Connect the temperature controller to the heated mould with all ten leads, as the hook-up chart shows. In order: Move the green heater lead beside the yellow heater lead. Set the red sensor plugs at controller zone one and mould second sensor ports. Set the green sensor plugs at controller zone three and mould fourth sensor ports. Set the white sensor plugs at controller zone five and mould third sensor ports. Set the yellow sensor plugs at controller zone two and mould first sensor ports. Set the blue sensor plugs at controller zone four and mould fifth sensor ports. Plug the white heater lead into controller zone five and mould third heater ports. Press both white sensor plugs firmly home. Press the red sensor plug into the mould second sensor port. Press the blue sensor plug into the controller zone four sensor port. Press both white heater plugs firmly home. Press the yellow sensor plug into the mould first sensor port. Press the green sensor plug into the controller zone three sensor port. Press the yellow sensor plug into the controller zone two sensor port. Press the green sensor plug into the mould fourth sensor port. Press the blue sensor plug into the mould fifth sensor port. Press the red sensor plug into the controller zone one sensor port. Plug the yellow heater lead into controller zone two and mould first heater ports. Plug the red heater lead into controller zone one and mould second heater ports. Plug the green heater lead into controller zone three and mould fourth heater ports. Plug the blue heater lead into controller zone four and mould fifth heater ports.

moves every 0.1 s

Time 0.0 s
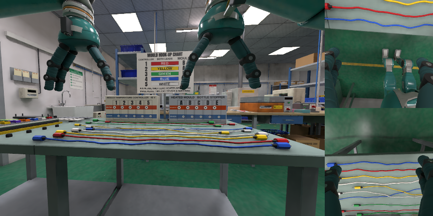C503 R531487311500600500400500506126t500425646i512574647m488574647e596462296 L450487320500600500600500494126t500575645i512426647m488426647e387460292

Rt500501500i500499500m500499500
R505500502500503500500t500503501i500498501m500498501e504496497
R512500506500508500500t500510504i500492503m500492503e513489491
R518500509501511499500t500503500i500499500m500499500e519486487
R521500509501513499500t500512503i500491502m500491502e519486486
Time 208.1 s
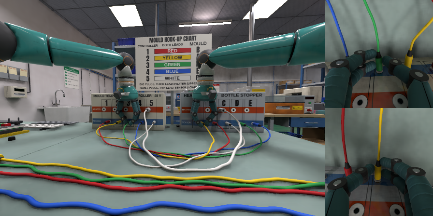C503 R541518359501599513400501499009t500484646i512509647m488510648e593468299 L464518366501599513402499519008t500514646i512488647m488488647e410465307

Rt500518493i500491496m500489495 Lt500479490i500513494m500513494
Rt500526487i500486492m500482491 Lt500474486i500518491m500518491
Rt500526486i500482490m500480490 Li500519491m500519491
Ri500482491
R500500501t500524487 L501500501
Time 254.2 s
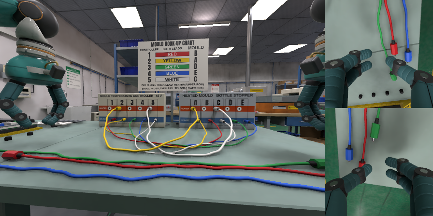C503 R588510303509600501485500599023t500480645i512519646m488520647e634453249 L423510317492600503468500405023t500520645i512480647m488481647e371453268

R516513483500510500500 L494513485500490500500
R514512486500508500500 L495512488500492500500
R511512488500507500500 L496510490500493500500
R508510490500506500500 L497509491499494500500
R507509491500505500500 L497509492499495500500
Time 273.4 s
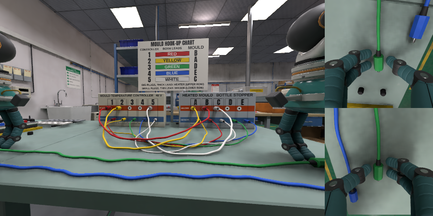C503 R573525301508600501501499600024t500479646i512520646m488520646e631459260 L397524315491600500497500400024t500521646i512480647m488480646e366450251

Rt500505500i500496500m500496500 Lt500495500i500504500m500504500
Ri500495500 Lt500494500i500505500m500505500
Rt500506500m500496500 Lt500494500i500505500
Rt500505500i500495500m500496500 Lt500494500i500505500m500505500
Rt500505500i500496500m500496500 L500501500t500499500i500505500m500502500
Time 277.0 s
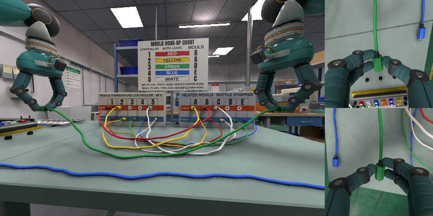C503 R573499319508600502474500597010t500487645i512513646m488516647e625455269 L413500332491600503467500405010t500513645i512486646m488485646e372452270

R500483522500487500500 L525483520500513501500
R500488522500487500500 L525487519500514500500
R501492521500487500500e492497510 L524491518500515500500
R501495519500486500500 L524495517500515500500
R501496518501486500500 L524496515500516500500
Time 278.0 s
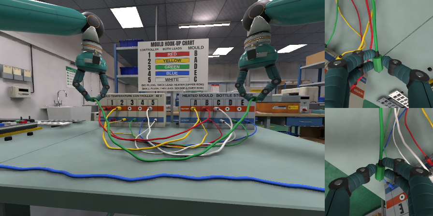C503 R574493338506600505427501569010t500487645i512513646m488516647e617456280 L439494349494600507419499441010t500513645i512486646m488485646e390455294

R500500512500483500500 L522499511500518500500
R500500512500484500500 L521499511500519500500
R500500513500484500500 L519499512500519500500
R500499513501484500500 L517499512500518500500
R499499513501484500500 L516499513500517500500
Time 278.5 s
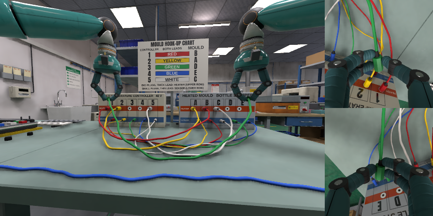C503 R574493345504600507410501543010t500487645i512513646m488516647e614457283 L449493355496600508404499472010t500513645i512486646m488485646e399456300

R500500513500484500500 L516499513501517500500
R500500514500485500500 L513500514501517500500
R500500514500485500500e492496506 L511501514500517500500
R501501516500485500500e491497508 L509502515500516500500
R501504518500486499500 L508504515500516500500
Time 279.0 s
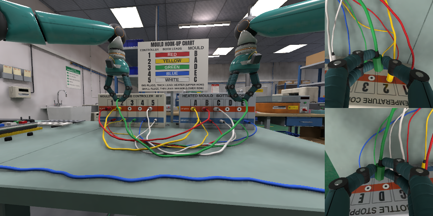C503 R574494353502600507401501516010t500487645i512513646m488516647e610457287 L456494363499600509400499503010t500513645i512486646m488485646e407457305

R501512519500486500500 L507512518500516500500
R501520519500486500500 L505520519500515500500
R501519518501490500500 L503518518500511500500
R500514515501495500500 L502513516501506500500
R500509512500498500500 L501508513
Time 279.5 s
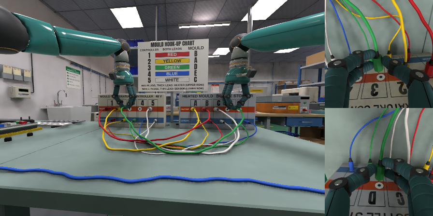C503 R574502362501600508400501499010t500487645i512513646m488516647e604461291 L458502372501600509403499523010t500513645i512486646m488485646e414461308

R501507510 L501506510500501500500
R501504508 L501504509
R501503506 L500503507
R501501504 L500502504
R500501503 L500502502
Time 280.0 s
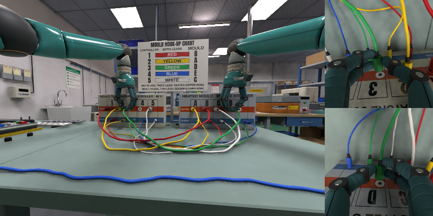C503 R575504366501600507400501498010t500487645i512513646m488516647e601462294 L458504376501600509403499524010t500513645i512486646m488485646e418462310

hold
hold
L500500500
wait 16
L499500501
R499499502 L499500503500501500500
L500500503
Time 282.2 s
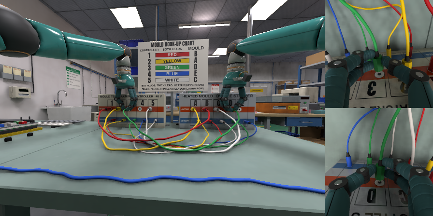C503 R574504367501600508400501498010t500487645i512513646m488516647e600462294 L458504377501600509403499524010t500513645i512486646m488485646e418462310

R499500502 L500500503
R500500503 L500500504
R500500505 L500500505
R500500505 L501500504
R500500504 L500500504
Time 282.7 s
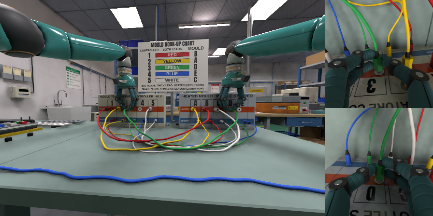C503 R575504368501600507400501498010t500487645i512513646m488515647e599462295 L458504379501600509403499524010t500513645i512486646m488485646e421462311

R500500503 L500500503t500487495i500509497m500511497
R500500503 Lt500486494i500510496m500512496
Lt500484493i500512496m500513495
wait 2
R500500503t500519491i500486494m500484494 L500500503t500482491i500514494m500516494
R500501505t500523488i500482492m500481492 L500501504t500478488i500518492m500519492
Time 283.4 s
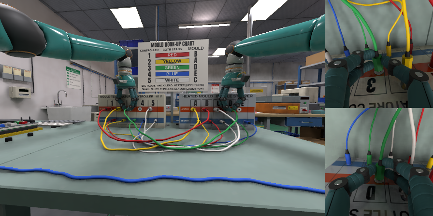C503 R575504369501600507400501498010t500487645i512513646m488515647e598462296 L458504379501600509403499524009t500512645i512486646m488485647e421462311

R501501506m500480491 L500501505t500477488
R501501507t500523487 L500501506m500520491
R501500507 L501501507
R501500508 L501501508
R500501508 L501501508
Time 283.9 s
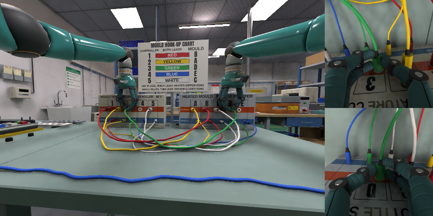C503 R575504370501600507400501498009t500488644i512513646m488516647e596462297 L458504380501600508403499524009t500512645i512486646m488485646e423462312

R500501507 L501501507
L501500506
R500500507 L501500507
hold
hold
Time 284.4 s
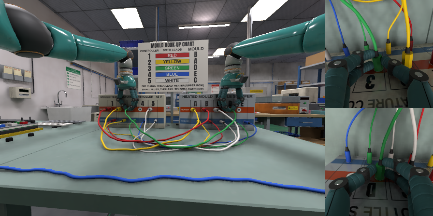C503 R575504371501600507400501498009t500488644i512513646m488516647e595462298 L458504381501600508403499525009t500512645i512486646m488485646e425461312

R500500505t500521489i500483493m500482492 L501501505t500480489i500516493m500518492
R500500504t500515493i500488495m500487495 L500501503t500485493i500512496m500513495
R500500503501501500500t500511496i500491497m500490497 L501501503501500500500t500490495i500508497m500510496
Rt500508497i500494498m500492497 L501501502t500492497i500506498m500507497
R500500504501500500500t500506498i500495499m500494498 Lt500494498i500505498m500506498
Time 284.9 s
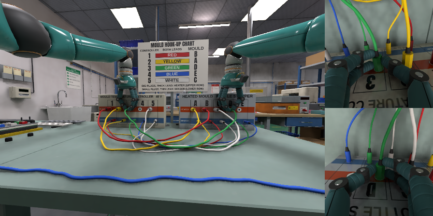C503 R575504370501600507400501499010t500487645i512514646m488516647e596462297 L458504381500600509403498525010t500512645i512486646m488485647e424462312

Rt500505498i500496499m500495498 Lt500495499i500503499m500505499
Rt500504499i500497499 Lt500496499m500504499
Rt500503499m500496499 Lt500497499i500502499m500503499
Rt500502499i500498499 Li500502500
R500501502m500497499 L500501501t500498499
R500501501 L500501500i500502500m500503499
hold
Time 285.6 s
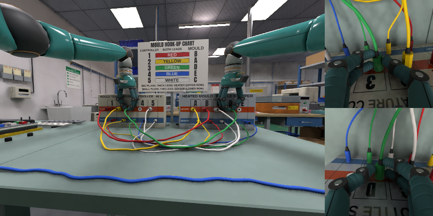C503 R575504370501600508400501498012t500486645i512514647m488517647e597462296 L458504380501600509403498525012t500514645i512485647m488484647e423461311

R500500501 L499501499i500501499
hold
Rt500502499
hold
Rt500502500i500499500
Rm500498500 Lt500498500i500501500m500503499
Rt500501500m500499500 Lt500501500i500499500m500501499
Rt500499500i500501500m500501500 Lt500505500i500496500m500498500
Rt500498500i500502500m500502500 Lt500508500i500495500m500496500
Rt500496500i500504500m500504500 L500501500t500507500i500495500m500496500
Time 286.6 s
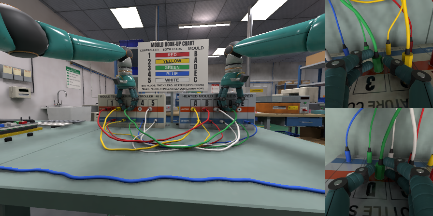C503 R575504370501600508400501498015t500485646i512515647m488518647e597462296 L458504380501600509403498525018t500518645i512482646m488482647e422462311

R500501500t500495500i500505500m500505500
Rt500494500i500506500m500503500
Ri500504500
Ri500502500
Rm500499500
hold
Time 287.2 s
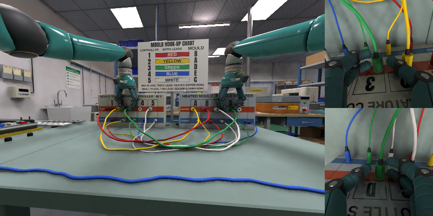C503 R575504370501600508400501499026t500478646i512522647m488521647e597462296 L458504380501600509403498525026t500522645i512479646m488479647e422462311

hold
R500496499 L500496499
R499492498 L499492498
R499490496 L499490496
R500490493500501500500 L499490494
R500488490500504500500 L499487492500496500500
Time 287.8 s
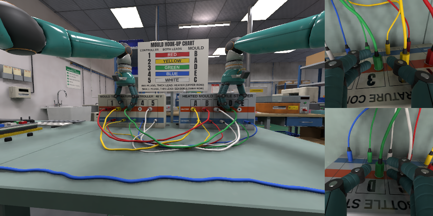C503 R575501369501600508400501499026t500478646i512522647m488521647e598460295 L458501379501600509403498525026t500522645i512479646m488479647e421460310

R500487487500508500500 L499486489500491500500e491490496
R498490484500512500500 L499489484500487500500
R498494481500514500500e515494491 L497493481500485500500
R500498478500515500500 L495498480500485500500
R502499476500515501500i500499500 L493500478500485499500
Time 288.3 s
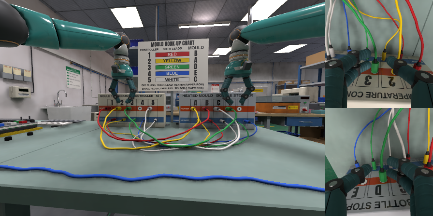C503 R574495359503600508402502521026t500478646i512522647m488521647e605457290 L457495370498600510400498502026t500522645i512479646m488479647e413457308

R504499473499515501500 L491500475499485499500
R506500470499515500500 L489501472499485500500
R506501469500515500500 L485501469500484500500e472498485
R506502469500516500500t500501500 L481501467500484500500t500499500m500501500e469496481
R507502467500516500500 L478500467499484499500i500501500
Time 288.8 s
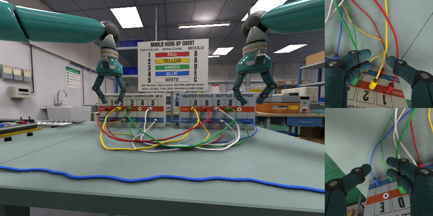C503 R577496343505600508412501548026t500478646i512521647m488521647e616457280 L449496354496599510404499473026t500522645i512479646m488479647e398457300

R507503465499516501500 L477501468499483499500
R508502465499516501500 L478501469499483500500
R508502465499517500500 L480502470499483500500
R506503467500517500500 L481502470499483500500
R505503468500517500500 L480503470500483500500
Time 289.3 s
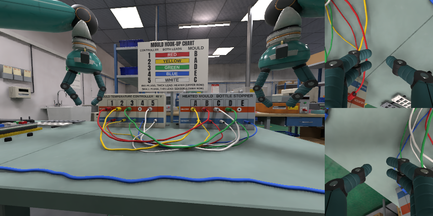C503 R581498324507600506431500572025t500479646i512521647m488521647e626456267 L438497337494600507417499444024t500521645i512480646m488480647e384456288

R505505468499517500500 L480506470500482499500
R505507467499518500500 L480510471499481499500
R506511468500518501500 L479512471499481500500
R508514470500518501500 L479514472499482500500
R508515472499518500500 L480515473500482500500
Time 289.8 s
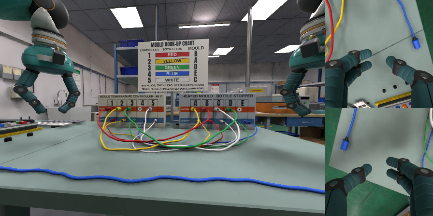C503 R584503307508600504459500591025t500479646i512521647m488521647e633454253 L427502321493600505441500419024t500521645i512480646m488480647e373454272

R507515473499517500500 L482516476500483500500
R505516476500515500500 L483517478500484500500
R503516478500514500500 L484516479499486500500
R503515480500512500500 L485514481499488499500
R503513483500510500500 L488513483500489499500
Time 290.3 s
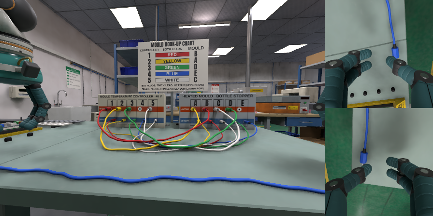C503 R587511294509600501485500599025t500479646i512521647m488521647e635451241 L418511309492600503466500406024t500521645i512480646m488480647e367451257

R503512485500509501500 L490512485500491500500
R503511487500507501500 L491511487500493500500
R502510489500506500500 L493510490500494500500
R500509490500505500500 L494509491500495500500
R500509492500504500500 L495509493500496500500
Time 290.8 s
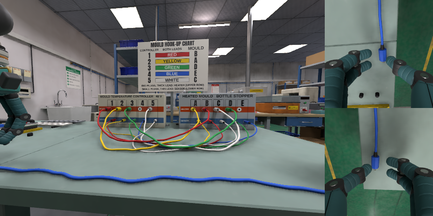C503 R588517287509600500499500600025t500479646i512521647m488521647e636449235 L413517302492600502479500402024t500521645i512480646m488480647e366448249

R501508493 L496508495500497500500
R501505496500501500500 L499505498
L500502499
hold
hold
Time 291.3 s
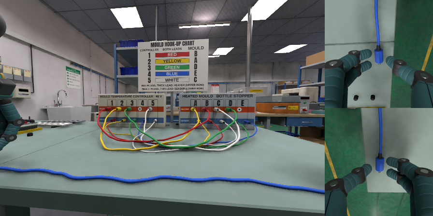C503 R588519285509600500501500600025t500479646i512521647m488521647e636449234 L412519301492600502482500402024t500521645i512480646m488480647e366448247

R501504501499501500500 L499505500500498500500
R501509502 L499510500500496500500
R501512502 L500512500
R501511501 L500510500
R501508500 L500508500
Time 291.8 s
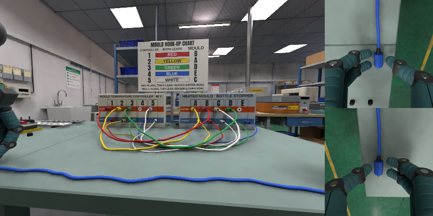C503 R588523286509600499502501600025t500479646i512521647m488521647e636450235 L412524301491600501485500401024t500521645i512480646m488480647e365448248

R500506500 L501507500
R499505501
L500502501
R500501500
hold
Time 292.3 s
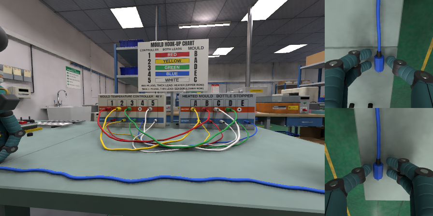C503 R588525286509600499502501600025t500479646i512520647m488521647e636451236 L412526301492600501485500401024t500521645i512480646m488480647e365449249

hold
Rt500506500i500495500m500493500 Lt500495500i500504500m500505500
hold
Rt500506500i500494500m500493499 Lt500495500i500505500m500505500
Rt500506500i500495500m500493499 Lt500495500i500505500m500506500
Rt500501500i500495500m500498499 Lt500497500m500506500
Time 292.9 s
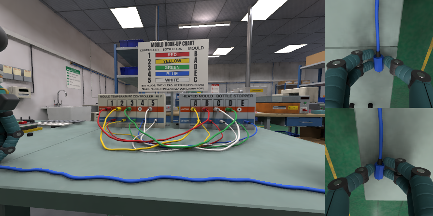C503 R588525286509600499502501600014t500485646i512515647m488515647e636451236 L412526301492600502485500401014t500516646i512485646m488485647e366449249

Rt500500499i500494500 Lt500501500i500505500m500500499
Rt500508496i500495498m500494497 Lt500498499i500501500m500503499
Rt500516493i500492496m500489496 Lt500491496i500504498m500507497
Rt500521491i500489495m500486495 Lt500485494i500507497m500511496
Rt500514495i500492497m500490497
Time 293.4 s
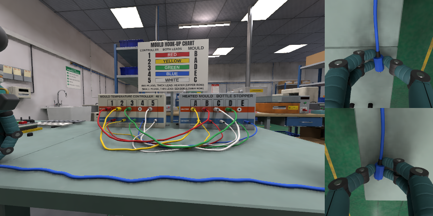C503 R588526286509600499502501600010t500487645i512513646m488514647e636451236 L412526301492600501485500401011t500515645i512487646m488486647e365449249

Rm500489496 Li500508497m500511496
R500498500t500512495 L500498500
R501495500 L500494500
R501491501 L500490500
R500488502 L500487500
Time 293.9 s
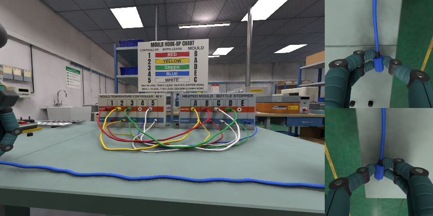C503 R589524286509600499502501600010t500487645i512513647m488515647e636450235 L412523301492600502485500401010t500514645i512487646m488486647e366448249

R500486503 L499486502
R500485505 L499485505
R500488505 L500487505499500500500
R500494502 L500494503
hold
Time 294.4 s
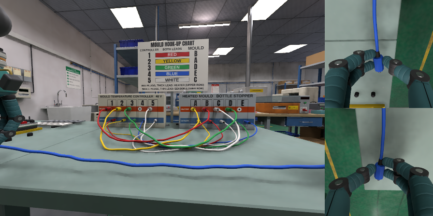C503 R588517288509600499502501600010t500487645i512513647m488515647e636450236 L412517303492600501485499401010t500514645i512487646m488486647e366448249

hold
hold
hold
R500492509500497500500 L508493509500503500500
R500484518500494500500 L516485518500506500500
R499482524500492500500 L520481523500508500500
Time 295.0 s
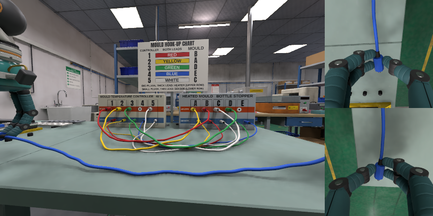C503 R589513293509600500496501600010t500487645i512513647m488515647e636451238 L416513308492600501479499402010t500514645i512487646m488486647e366450254

R499483524500491500500 L521480523500509501500
R499481524500491500500 L521479522500509500500e512506533
R499478525500491500500e495501520 L520480522500509500500e514503530
R498478526500490500500 L521480523500510500500
R497478525501489500500 L522480524500511500500
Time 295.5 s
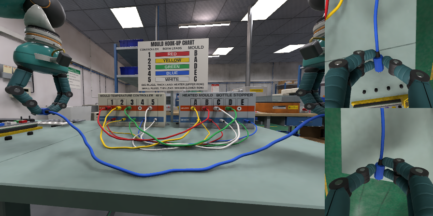C503 R588501306508600501478501598010t500487645i512513647m488515647e633452250 L428501320492600502462499407010t500514645i512487646m488486647e373453272

R499482525500489499500 L523481523501512500500
R500486524500488499500 L523483522501512500500
R500490523500487500500 L522488521500512500500
R500493522500487500500 L521492521500513500500
R500497521501486500500 L521496520500514500500
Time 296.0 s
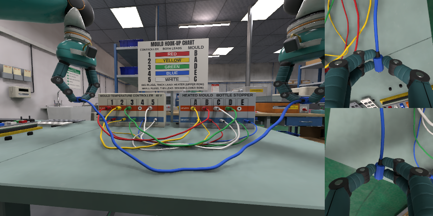C503 R588495319508600503456501590010t500487645i512513647m488515647e629453260 L440494332493600504442499419010t500514645i512487646m488486647e383454287

R499499520501485500500 L521498520500515500500
R499499519500484500500 L521499519500516500500
R498498518500483500500 L521498519501517500500e519495515
R498498518500483500500 L520498517501518500500e518490512
R499498517500482499500 L520497515500519500500e517494511
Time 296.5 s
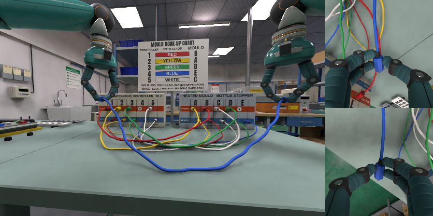C503 R587494329507600505431501572010t500487645i512513647m488515647e626455267 L451493342494600506419499441010t500514645i512487646m488486647e394454296

R500499516500481499500 L519499514500519500500
R500498516501481500500 L519499514500519500500
R500498517501481500500 L519498514501519500500
R500500517500481500500 L518499513501518500500t500487494i500509496m500512495
R500500517500482500500 L516500514500518500500t500486494
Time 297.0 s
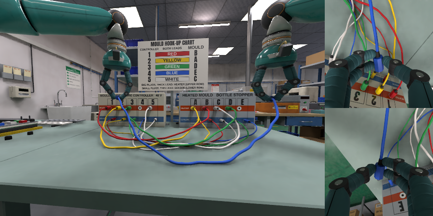C503 R587493338505600507410501543010t500487645i512513647m488515647e622456273 L461492349496600508404499473010t500514645i512487646m488486647e403454303

R500499517500483500500 L515500514500518500500m500513495
R500500517500483500500 L515499514500517500500i500509496
R499500517501484500500 L514499515500516500500i500510496
R499500517501486500500e491498511 L511500517501514500500t500485494
R500500518500487500500e490498511 L509502518501513500500m500514495
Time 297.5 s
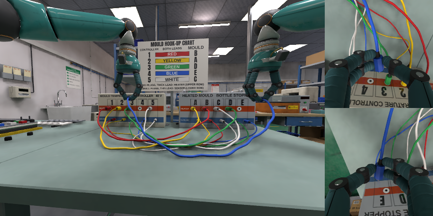C503 R587494347503600508402501518010t500487645i512513647m488515647e618458279 L468492357498600509400498500010t500514645i512487646m488486647e412455307

R501504520500487499500e489501512 L507505520500513500500t500485493
R502511522500488499500e489505513 L505511522500512500500t500484493i500511496
R502514522500489500500 L505515522500511500500
R502516520500491500500 L504519520500509500500m500515494
R501514516501494500500 L503516517501506500500t500484492i500512495
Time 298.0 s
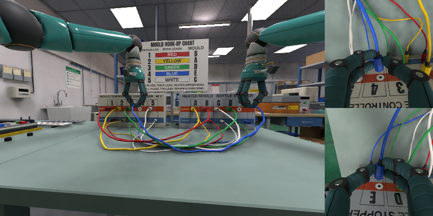C503 R588500359501600508400501495010t500487645i512513647m488515647e612460285 L471500369500600508403499522010t500513645i512487646m488486647e421458310

R500510513501497500500 L501511513501503500500
R499507511 L501507510
R499505510 L501506509
R499504508 L501504507
R500503506 L500502505
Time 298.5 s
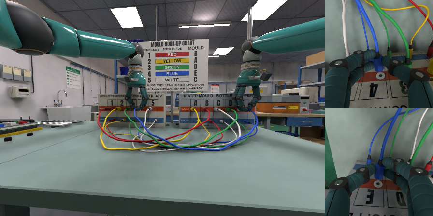C503 R587504364501600509400501494010t500487645i512513647m488515647e608462289 L471504374501600509403498524009t500513645i512487646m488486647e425460311

R500502504 L500501504
R501501503 L500501503
hold
L500500501
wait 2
R500499501 L500499501500501500500
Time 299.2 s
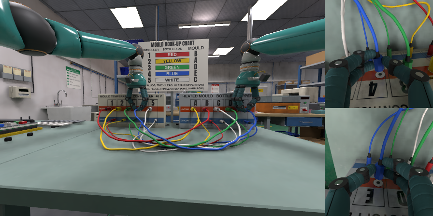C503 R587504365501600509400501494010t500487645i512513647m488515647e607463290 L471504375501600509403498524009t500513645i512487646m488486647e427460312

R500498502 L500499502
R500498503 L501500503
R500499503 L501500503
R500500503 L501500503
R500500503 L501500503
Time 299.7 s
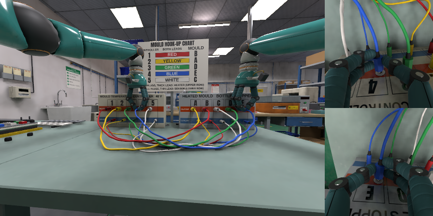C503 R587504366501600509400501494010t500487645i512513647m488515647e605462291 L472504377501600509403498525009t500513645i512487646m488486647e428460312

R500499504 L500501503
R501499505 L501501504
Rt500514494i500490496m500488495
Rt500516493i500489495m500486495
Rt500517492i500488495m500485494
hold
